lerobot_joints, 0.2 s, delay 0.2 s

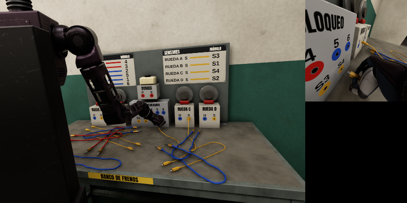R joints 9 12 22 74 -33 -60 106, 444 -465 29, 47 -15 -87, -31 -95 0, 3, tips 15 27 90, 15 48 92, 5 38 53, -9 36 47, -18 35 43. Torso joints 883. Base. Camera -575 -319 423, 97 -11 -22, -13 -99 -7
{"j1.pos": 9.3, "j2.pos": 11.5, "j3.pos": 21.5, "j4.pos": 73.6, "j5.pos": -32.9, "j6.pos": -60.5, "j7.pos": 106.3, "grip.pos": 4, "thumb_x.pos": 14.9, "thumb_y.pos": 27.2, "thumb_z.pos": 89.8, "index_x.pos": 15.3, "index_y.pos": 48.3, "index_z.pos": 91.6, "middle_x.pos": 5.1, "middle_y.pos": 37.6, "middle_z.pos": 52.9, "ring_x.pos": -8.7, "ring_y.pos": 36.0, "ring_z.pos": 47.1, "little_x.pos": -18.2, "little_y.pos": 34.5, "little_z.pos": 42.6, "t1.pos": 883.0, "forward.pos": 0.0, "left.pos": 0.0, "turn_left.pos": 0.0}

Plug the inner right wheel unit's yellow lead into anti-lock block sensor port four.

{"j1.pos": 11.5, "j2.pos": 12.5, "j3.pos": 19.5, "j4.pos": 70.5, "j5.pos": -34.6, "j6.pos": -63.0, "j7.pos": 110.6, "grip.pos": 0, "thumb_x.pos": 15.3, "thumb_y.pos": 31.3, "thumb_z.pos": 87.9, "index_x.pos": 15.4, "index_y.pos": 45.0, "index_z.pos": 90.1, "middle_x.pos": 5.1, "middle_y.pos": 37.7, "middle_z.pos": 52.9, "ring_x.pos": -8.8, "ring_y.pos": 36.1, "ring_z.pos": 46.8, "little_x.pos": -17.8, "little_y.pos": 34.2, "little_z.pos": 43.0, "t1.pos": 882.7, "forward.pos": 0.1, "left.pos": 0.0, "turn_left.pos": 0.0}
